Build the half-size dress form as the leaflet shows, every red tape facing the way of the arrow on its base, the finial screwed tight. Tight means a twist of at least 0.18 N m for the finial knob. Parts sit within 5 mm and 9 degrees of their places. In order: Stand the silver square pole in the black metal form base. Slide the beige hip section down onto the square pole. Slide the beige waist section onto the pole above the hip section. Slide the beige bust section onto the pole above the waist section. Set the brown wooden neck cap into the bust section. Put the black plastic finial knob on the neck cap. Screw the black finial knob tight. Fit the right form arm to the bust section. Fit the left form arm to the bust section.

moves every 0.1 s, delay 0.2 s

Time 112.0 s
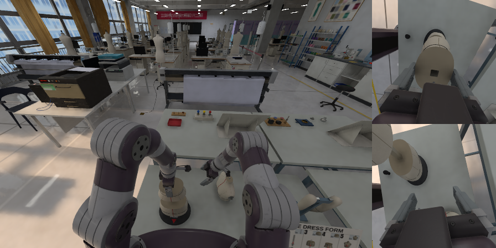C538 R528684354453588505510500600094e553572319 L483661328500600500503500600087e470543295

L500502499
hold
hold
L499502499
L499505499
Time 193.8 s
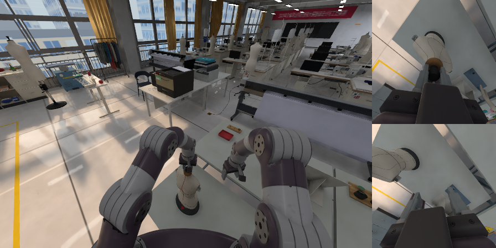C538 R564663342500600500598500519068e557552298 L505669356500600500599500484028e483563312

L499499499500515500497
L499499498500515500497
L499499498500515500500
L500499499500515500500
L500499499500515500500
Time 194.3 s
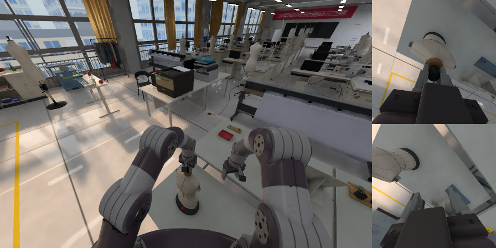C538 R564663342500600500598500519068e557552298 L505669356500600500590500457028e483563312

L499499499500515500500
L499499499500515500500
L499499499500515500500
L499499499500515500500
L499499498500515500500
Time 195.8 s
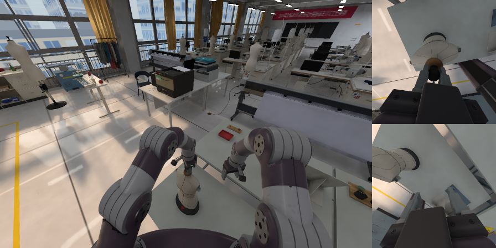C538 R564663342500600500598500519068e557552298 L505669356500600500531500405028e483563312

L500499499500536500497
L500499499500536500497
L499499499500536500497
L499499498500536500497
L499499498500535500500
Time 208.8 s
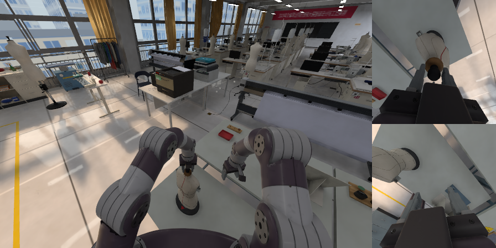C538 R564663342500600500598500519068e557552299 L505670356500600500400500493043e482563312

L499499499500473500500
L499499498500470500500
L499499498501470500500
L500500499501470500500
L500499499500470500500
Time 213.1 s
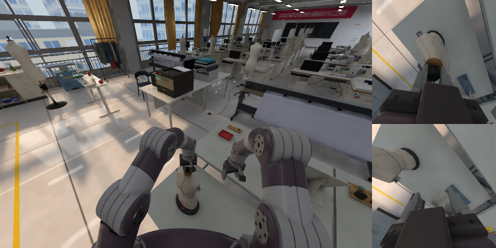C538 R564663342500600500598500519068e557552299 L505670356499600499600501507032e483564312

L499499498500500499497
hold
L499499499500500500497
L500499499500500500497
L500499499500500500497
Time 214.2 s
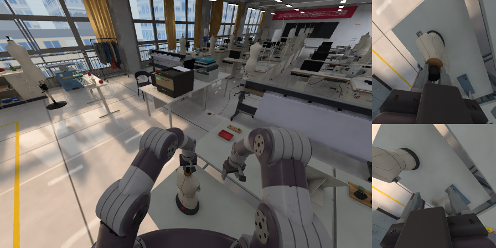C538 R564663342500600500598500519068e557552298 L505670356499600500600501507028e483564312

L499499499500500500497
L499499498500500500497
L499499498500500500497
L499499499500500500497
L499499499500500500497
L499499499500500500497
L499499499500500500497
L499499498500500500497
L499499498500500500497
hold
L499499499500500500497
L499499499500508500497
L499499499500523500500
L499499499500534500497
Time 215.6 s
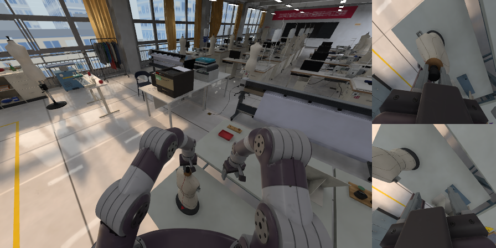C538 R564663342500600500598500519068e557552298 L505670356499600500600501507028e482564312

L499499499500539500497
L499499499500539500497
L499499499500538500500
L500499499500538500500
L500499498500539500500
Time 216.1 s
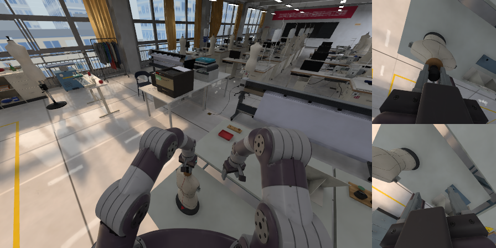C538 R564663342500600500598500519068e557552298 L505670357499600500586500449028e482564312

L499499498500539500500
L499499499500538500500
L499499499500538500500
L499499499500539500500
L500499499500539500500
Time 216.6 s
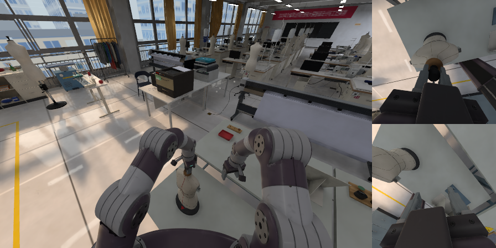C538 R564663342500600500598500519068e557552298 L505670356500600500529500404028e482564312

L500499499500539500500
L499499498500538500500
L499499498500538500500
L499499499500539500500
L499499499500539500500
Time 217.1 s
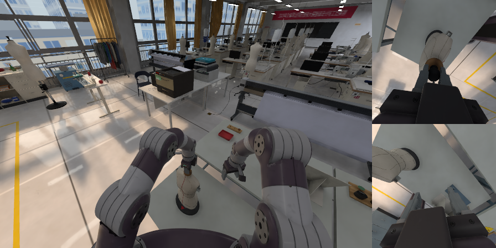C538 R564663342500600500598500519068e557552298 L505670356500600500456500410028e482564311

L499499499500538500500
L500499498500539500500
L500499498500539500500
L499499499500531500500
L499499499500516500500
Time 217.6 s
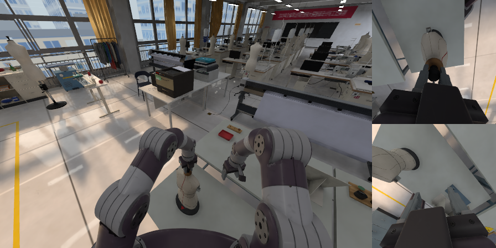C538 R564663342500600500598500519068e557552299 L505670356500600500406500465028e482564312

hold
hold
L499499499500500500515
hold
hold
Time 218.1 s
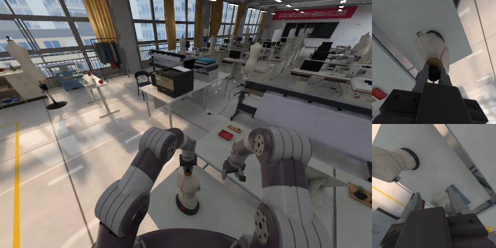C538 R564663342500600500598500519068e557552299 L505670356500600500400500493028e482564312

hold
hold
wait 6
L499499499500494500500
L499499499500482500500
L499499498500473500500
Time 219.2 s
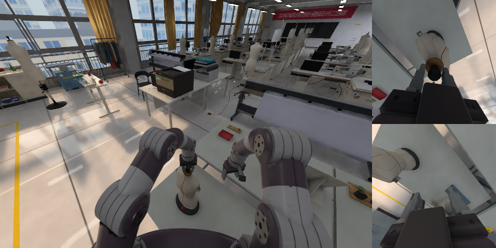C538 R564663342500600500598500519068e557552299 L505670356500600500400500492043e482564312

L499499498500470500500
L499499499501470500500
L499499499501470500500
L499500499500470500500
L499500499500470500500
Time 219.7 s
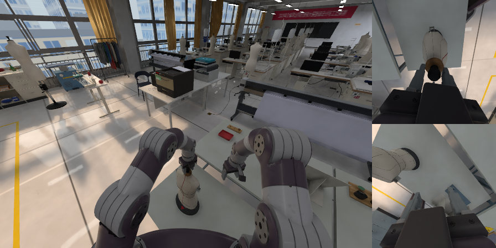C538 R564663342500600500598500519068e557552299 L505670356500600501418500443043e482564311

L499499499500470500500
L499499499500470500500
L499499499500470500500
L498499499500471500500
L499499499500470500500
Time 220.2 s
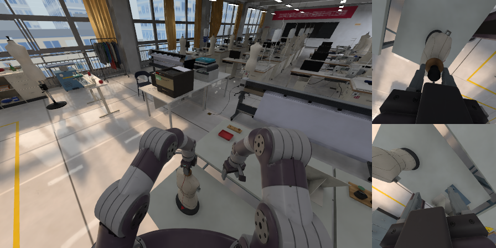C538 R564663342500600500598500519068e557552298 L505670356500600500463500407043e482564311

L499499498500470500500
L499499498500470500500
L499499498500470500500
L500499499500470500500
L500499499500470500500
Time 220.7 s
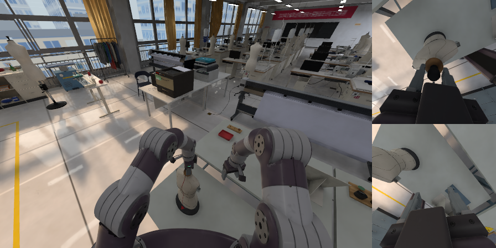C538 R564663342500600500598500519068e557552299 L505670356500600500519500402043e482564311

L499500499500470500500
L498500498500470500500
L498499498500470500500
L499499499500470500500
L499499499500470500500
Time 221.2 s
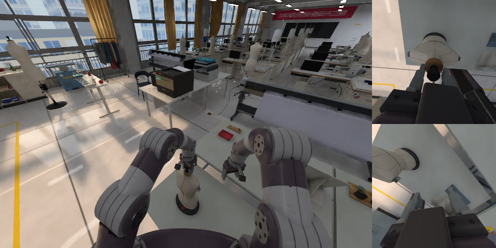C538 R564663342500600500598500519068e557552298 L505670356499600500570500429043e482564311

L499499499500470500500
L500499499500470500500
L500499499500470500500
L499499498501470500500
L499499498501476500500
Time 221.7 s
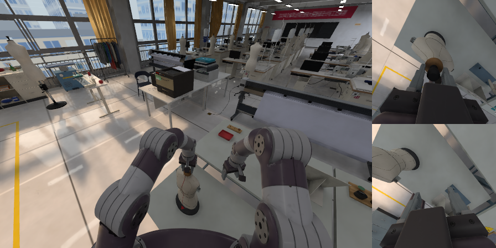C538 R564663342500600500598500519068e557552299 L505670356499600499598501479043e482564312

L499499499500488500500
hold
hold
L500500499
hold
hold
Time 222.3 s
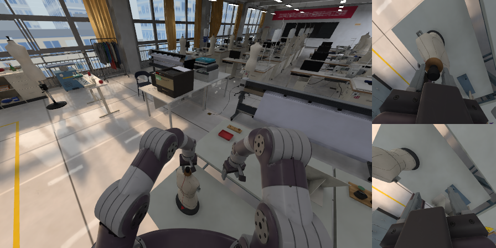C538 R564663342500600500598500519068e557552299 L505670356499600499600501507043e482564312

hold
L499499499500500500497
L499499499500500500497
L499499499500500500497
L499499498500500500497
L499499498500500500497
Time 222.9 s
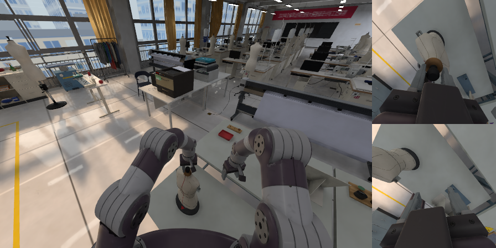C538 R564663342500600500598500519068e557552299 L505670356499600499600501507040e483564312

L499499499500500500497
L499499499500500500497
L499499499500500499497
L499499499500500499497
L499499499501500500497
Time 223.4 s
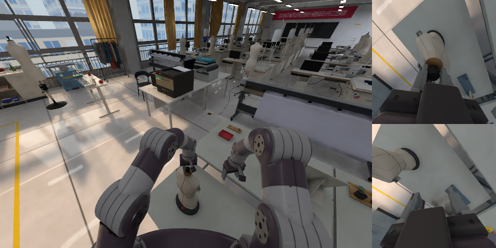C538 R564663342500600500598500519068e557552299 L505670356499600499600501507033e483564312

L499500499501500500497
L499500498500500500497
L499499498500500500497
L499499499500500500497
L499499499500500500497
L499499499500500500497
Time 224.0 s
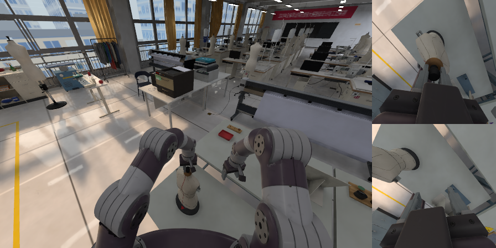C538 R564663342500600500598500519068e557552299 L505670356500600500600500507028e482564311

L499499498500500500497
L499499498500500500497
L499499499500500500497
L499499499500500500497
L500499499500500500497
L500499499500500500497
L499499499500500500497
L499499499500500500497
L499499498500500500497
L499499498500500500497
L499499499500500500497
L499499499500500500497
L499499499500500500497
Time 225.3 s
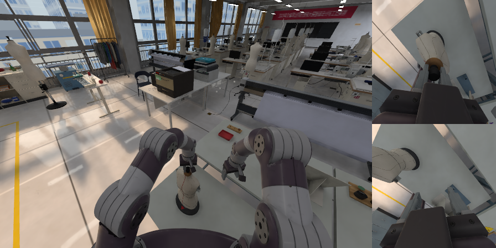C538 R564663342500600500598500519068e557552298 L505670356500600500600501507028e482564311

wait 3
L499499498500508500500
L499500498500523500500
L499500499500535500497
L499500499500539500497
L499499499500539500497
L499499499500538500497
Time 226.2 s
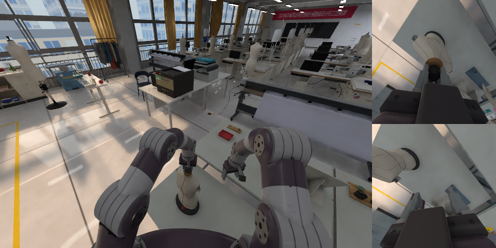C538 R564663342500600500598500519068e557552299 L505670356500600500597500476028e482564312

L499499499500538500497
L499499498500538500497
L499499498500539500500
L499499499500539500500
L499499499500539500500
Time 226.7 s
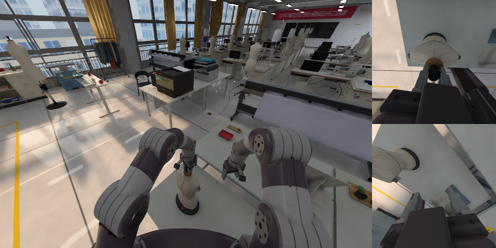C538 R564663342500600500598500519068e557552298 L505670356500600500555500416028e482564311

L499499499500538500500
L500499499500538500500
L499499499500539500500
L499499499500539500500
L499499499500539500497
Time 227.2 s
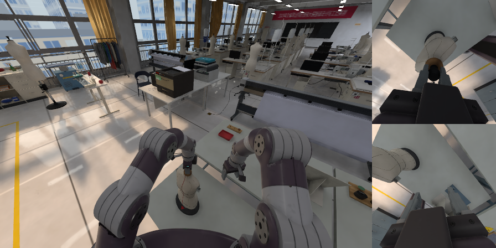C538 R564663342500600500598500519068e557552298 L505670356500600500484500401028e482564311

L499499499500539500500
L499499499500538500500
L499499499500539500500
L499499498500539500500
L499499498500539500500
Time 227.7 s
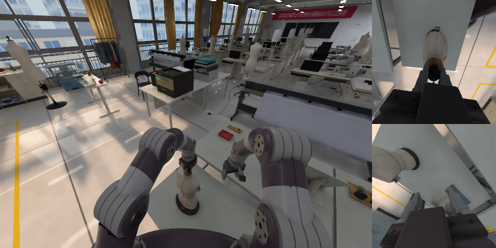C538 R564663342500600500598500519068e557552299 L505670356500600500421500439028e482564311

L499499499500531500500
L499499499500515500500
hold
hold
L499499499500500500515
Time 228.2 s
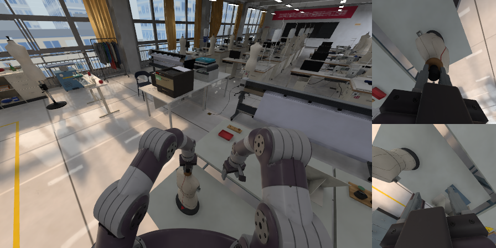C538 R564663342500600500598500519068e557552299 L505670356500600500400500493028e482564311

hold
hold
hold
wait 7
L499499499500494500500
L499499499500482500500
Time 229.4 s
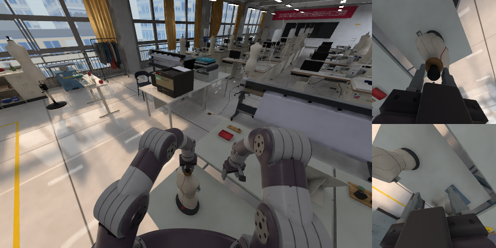C538 R564663342500600500598500519068e557552299 L505670356500600500400500493043e482564311

L500499499500473500500
L500499498500470500500
L499499498501470500500
L499499499501470500500
L499500499500470500500
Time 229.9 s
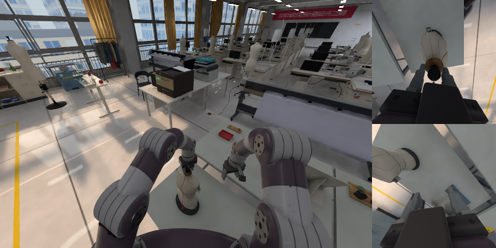C538 R564663342500600500598500519068e557552298 L505670356500600500412500453043e482564311

L499500499500470500500
L499499499500470500500
L499499499500471500500
L499499499500470500500
L499499499500470500500
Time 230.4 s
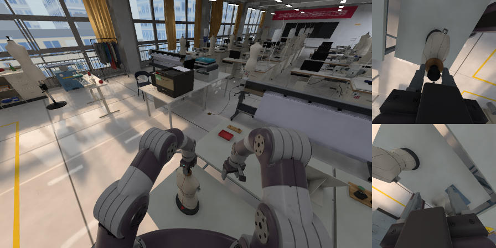C538 R564663342500600500598500519068e557552298 L505670356500600500452500412043e482564311

L499499499500470500500
L499499499500470500500
L499499499500470500500
L499499499500470500500
L499499498500470500500
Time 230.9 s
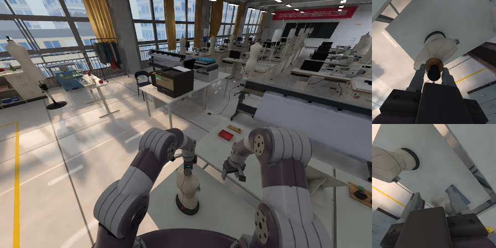C538 R564663342500600500598500519068e557552299 L505670356499600500508500400043e482564311

L499499498500470500500
L500499499500470500500
L500499499500471500500
L500500499500471500500
L499500499501470500500
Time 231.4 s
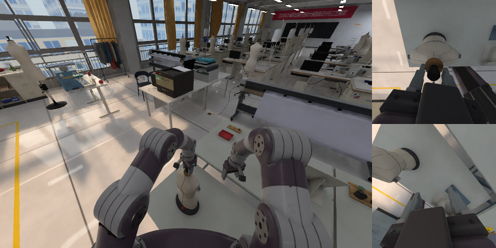C538 R564663342500600500598500519068e557552299 L505670356499600499562500421043e482564311

L499499499501470500500
L499499499500470500500
L499499499500470500500
L499499498500470500500
L499499498500470500500
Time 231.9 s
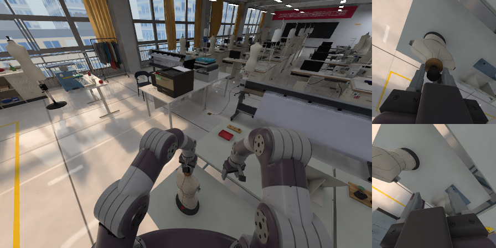C538 R564663342500600500598500519068e557552299 L505670357499600500595501468043e482564312

L499499498500476500500
L499499499500488500500
hold
hold
hold
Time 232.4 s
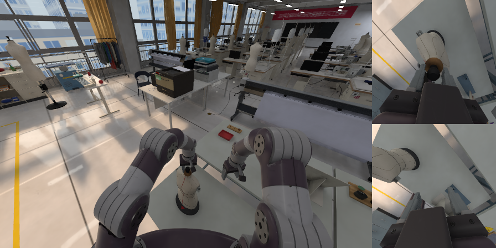C538 R564663342500600500598500519068e557552299 L505670356499600499600501507043e482564312

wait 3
L499499499500500500497
L499499499500500500497
L499499498500500499497
hold
L499499499501500500497
hold
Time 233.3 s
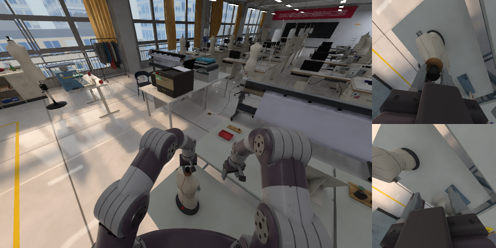C538 R564663342500600500598500519068e557552298 L505670356500600499600501507038e482564312

L499500499500500500497
hold
L499499499500500500497
hold
L500499498500500500497
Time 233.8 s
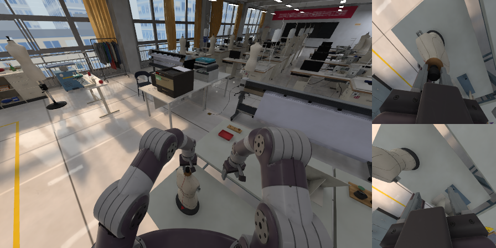C538 R564663342500600500598500519068e557552299 L505670356500600499600501507032e482564312

hold
L499499499500500500497
L499499499500500500497
L499499499500500500497
L499499499500500500497
L499499499500500500497
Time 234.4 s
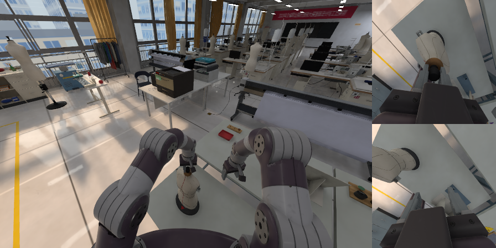C538 R564663342500600500598500519068e557552298 L505670356499600499600501507028e482564311

L499499499500500500497
L499499498500500500497
L499499498500500500497
hold
L499499499500500500497
L499499499500500500497
L499499499500500500497
L499499499500500500497
L499499499500500500497
L499499499500500500497
L500499499500500500497
L500499498500500500497
L499499498
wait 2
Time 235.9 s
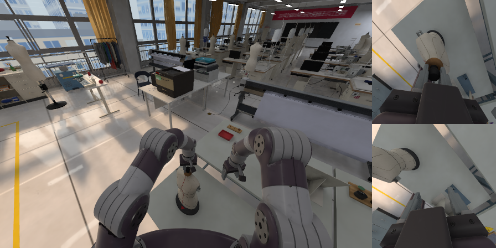C538 R564663342500600500598500519068e557552298 L505670356499600499600501507028e482565312

L499499499500508500500
L499499499500523500500
L499499499500534500497
L499499499500538500497
L499499499500539500500
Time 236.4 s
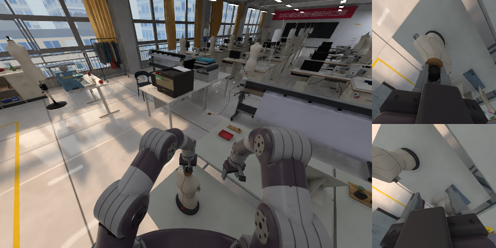C538 R564663342500600500598500519068e557552298 L505670356499600499599501484028e482564311

L499499499500539500500
L499499499500539500500
L499499499500538500500
L499499499500539500500
L499499499500539500500
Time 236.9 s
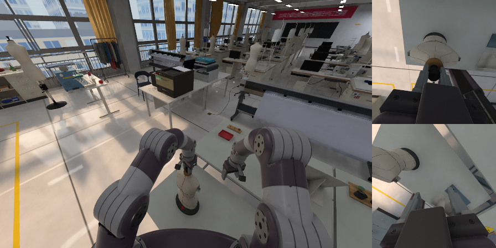C538 R564663342500600500598500519068e557552298 L505670356499600500561500421028e482564311

L499499499500539500500
L499499499500539500500
L500499499500538500500
L500499499500538500500
L499499499500539500500
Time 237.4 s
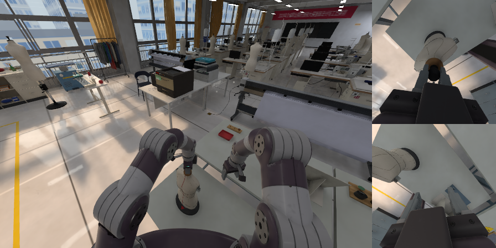C538 R564663342500600500598500519068e557552299 L505670357499600500491500400028e482564311

L499499499500538500500
L499499498500539500500
L500499498500539500500
L500499499500539500500
L499499499500539500500
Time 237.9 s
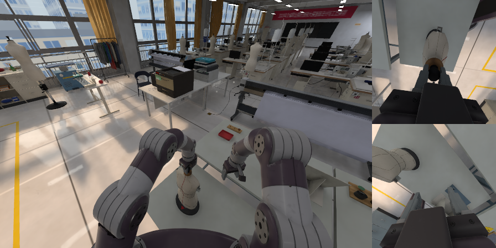C538 R564663342500600500598500519068e557552298 L505670356500600501426500433028e482564311

L499499499500538500500
L499499499500531500500
L499499499500516500500
hold
hold
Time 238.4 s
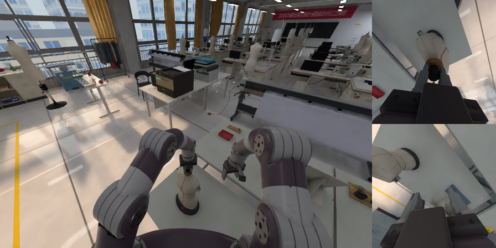C538 R564663342500600500598500519068e557552299 L505670357500600500400500492028e482564311

L499499499500500500515
hold
hold
hold
hold
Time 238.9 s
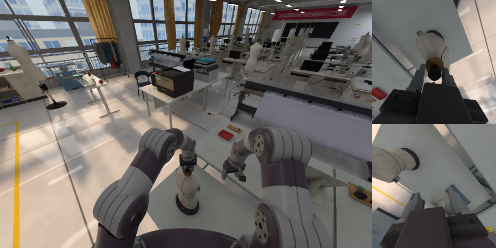C538 R564663342500600500598500519068e557552299 L505670357500600500400500493043e482564311

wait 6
L499499498500494500500
L499499498500482500500
L499499499500473500500
L499499499500470500500
L500500499500470500500
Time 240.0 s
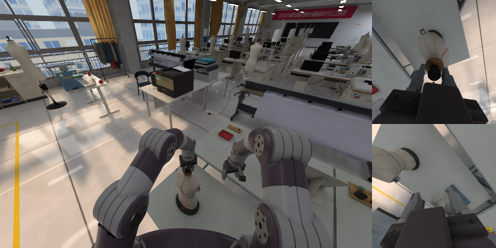C538 R564663342500600500598500519068e557552299 L505670357500600500403500475043e482564311

L500500498501470500500
L499499498501470500500
L499498499500470500500
L499499499500470500500
L499500499500470500500
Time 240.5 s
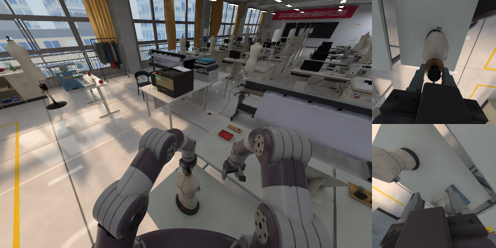C538 R564663342500600500598500519068e557552299 L505670356500600501433500426043e482564311

L499499499500470500500
L498499499500470500500
L498499499500471500500
L499499499500471500500
L500499499500470500500
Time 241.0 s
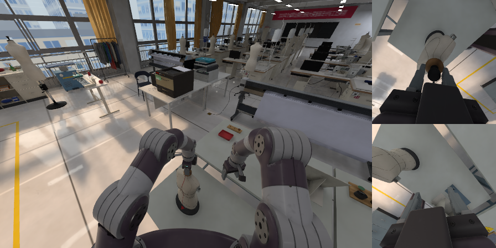C538 R564663342500600500598500519068e557552298 L505670356499600500485500401043e482564311

L500499499500469500500
L499499499500470500500
L499499498500470500500
L499499498500470500500
L499499499500471500500
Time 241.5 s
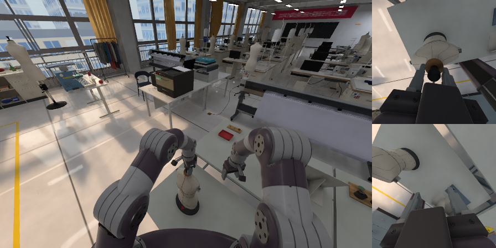C538 R564663342500600500598500519068e557552299 L505670357499600500542500409043e482565311

L499500499500471500500
L499500499500470500500
L499499499500470500500
L499499499501470500500
L499499498501470500500
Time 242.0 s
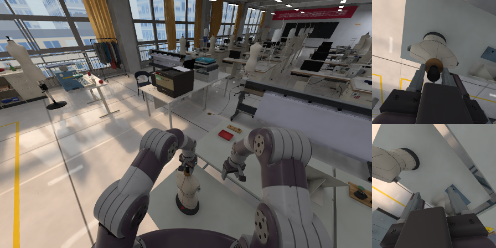C538 R564663342500600500598500519068e557552299 L505670356499600499585500447043e482565312

L499499498500470500500
L499499499500470500500
L500499499500476500500
L500499499500488500500
hold
